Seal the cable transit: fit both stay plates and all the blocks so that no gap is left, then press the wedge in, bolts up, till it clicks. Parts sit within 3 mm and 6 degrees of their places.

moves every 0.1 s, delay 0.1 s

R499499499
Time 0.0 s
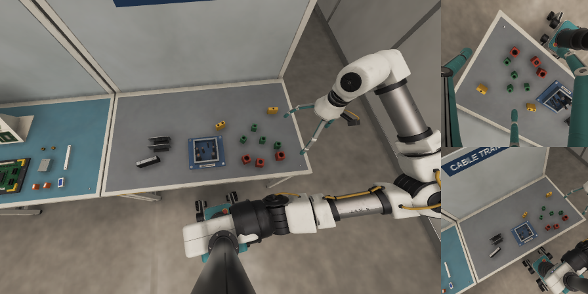C568 R584650329500600500403500477175t500404700i583548700m417548700e632612264

B496503500
B487511500
B474521501
B464530501
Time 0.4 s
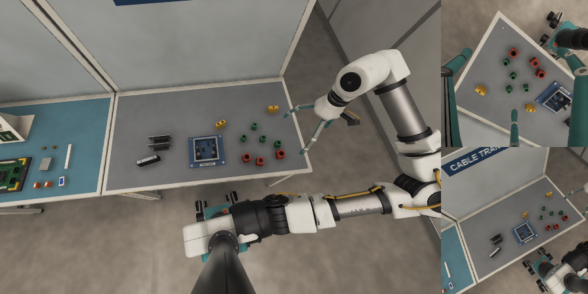C568 R582650328499600499403499477175t500404700i583548700m417548700e629611262

B458534501
B458534500
B464528500
B474520500
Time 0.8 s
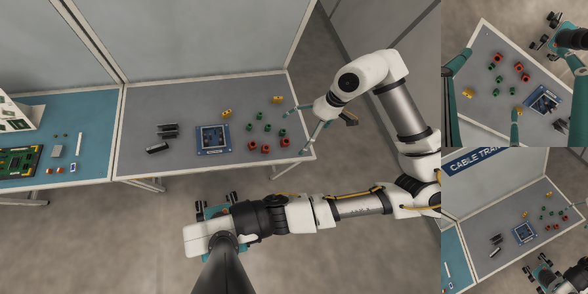C568 R583649329501600500403501477175t500404700i583548700m417548700e633611265

R505501503 B487509500
hold
hold
hold
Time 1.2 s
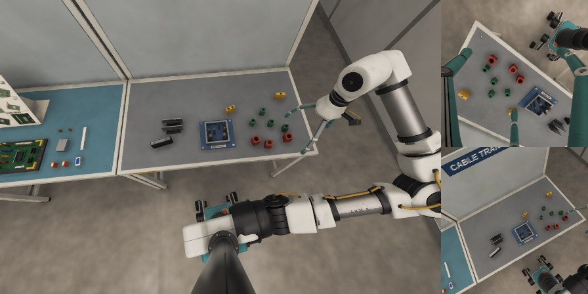C568 R586650330500600500403500477175t500404700i583548700m417548700e635613264

hold
hold
hold
hold
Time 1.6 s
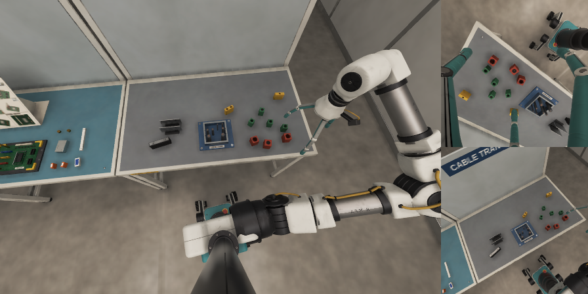C568 R583650329500600500403500477175t500404700i583548700m417548700e632612264

hold
hold
R500503501500495500500t500501500i499499500m501499500e502503498
R501507503500488500500t500507500i494497500m506497500e501501496
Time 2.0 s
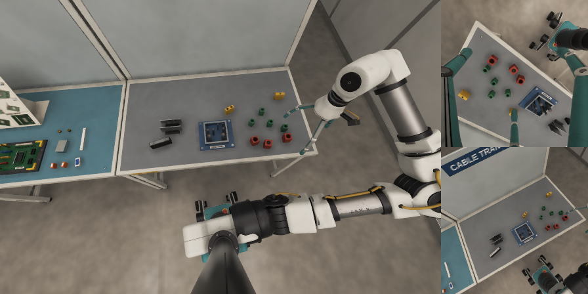C568 R584650329500600500403500476175t500404700i583548700m417548700e632612264

R503513506500480500500t500512500i490494500m510494500e501500494
R505518508500473500500t500511500i490495500m510495500e500499493
R506523511500466500500t500511500i491495500m509495500e500497492
R507526513501462500500t500511500i490495500m509495500e498494492
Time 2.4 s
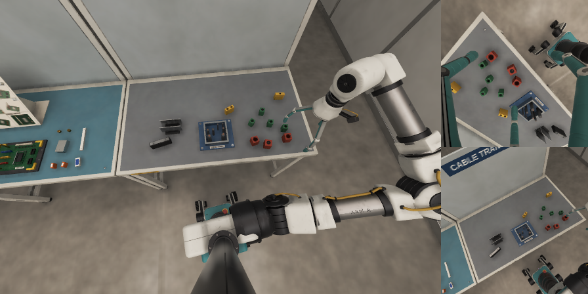C568 R585656332500600499414500450151t500418700i571541700m429541700e632610262

R508527514501459500500t500511500i491494500m509494500e500500497
R508528513501459500500t500511500i491494500m509494500e506514505
R508528514501458500500t500511500i491494500m509494500e507517508
R508529514501459500500t500511500i490495500m510495500e507517508
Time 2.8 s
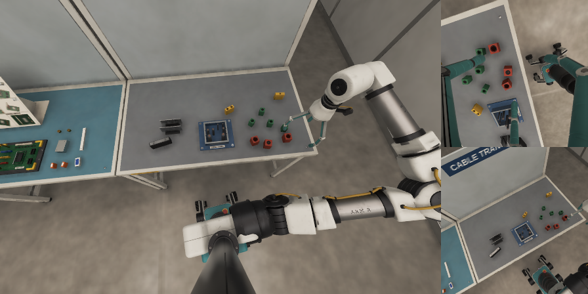C568 R588666337500600499446499416122t500433700i559534700m441534700e632611262

R508528514501459500500t500511500i490495500m510495500e507519509
R507528513500459500500t500511500i490495500m510495500e509527513
R508528514500458500500t500511500i490494500m510494500
R508529514500458500500t500512500i490494500m510494500
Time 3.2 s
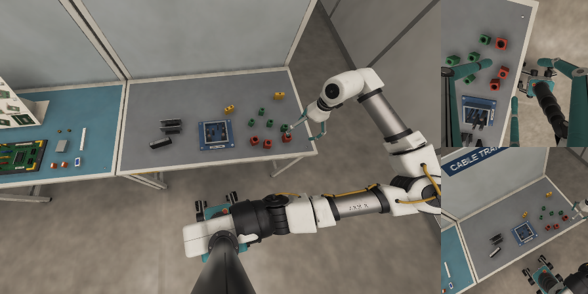C568 R591676342500600499492499400093t500448700i546527700m454527700e634618266

R508528514501458500500t500512500i490494500m510494500
R507528514501459500500t500512500i490494500m510494500
R507528514501459499500t500505500i490494500m510494500
R507528514501459499500t500505500i495497500m505497500
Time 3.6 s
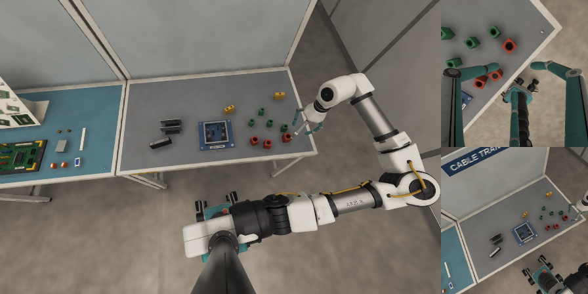C568 R594686347500600500539500408064t500462700i534519700m466520700e637628271

R507528514501458500500
R508528514500458500500t500508498i493496498m507496498
R507529513500458500500t500501500i499499500m501499500
R506530512500459499500
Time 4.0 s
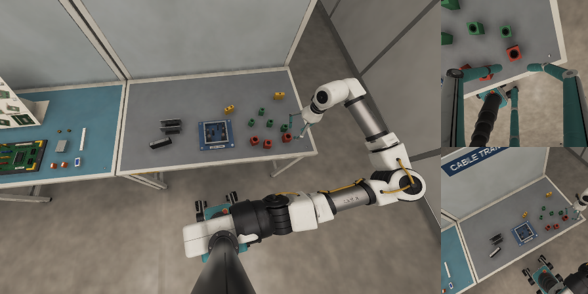C568 R597696352500600499578500437051t500468699i528516699m472516699e637636274

R504530509501459500500
R503530507501459500500m499501500
R502529505501461500500
R501528503501465500500
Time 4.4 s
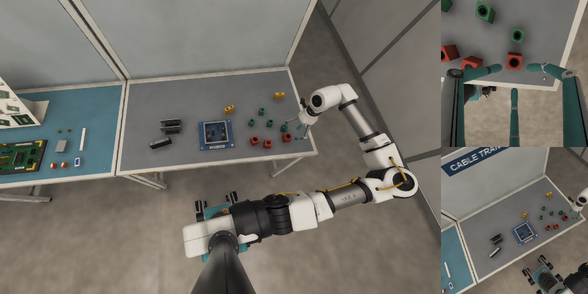C568 R599706355500600500598500480057t500465700i530517700m469518700e638639275

R500525501500474500500
R500521500500483500500
R499513500
hold
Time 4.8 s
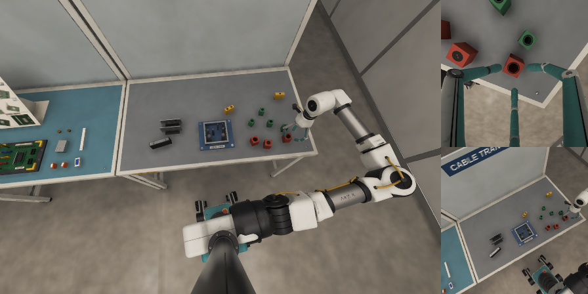C568 R599714356500600499600500504057t500465700i530517700m469518700e638640275

hold
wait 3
R499498498
R498497498
hold
